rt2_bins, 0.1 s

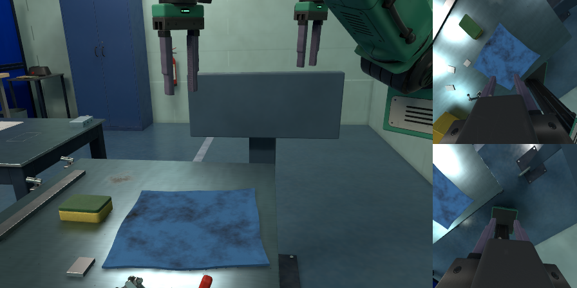R 384 32 297, 4 1 -100, 6 -100 -1, 40. L 354 419 282, 4 0 -100, 6 -100 0, 40. Camera -172 724 373, 77 -55 -32, -59 -80 -3

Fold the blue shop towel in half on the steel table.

0 119 148 122 130 115 146 152 132 135 122 130 115 143 152
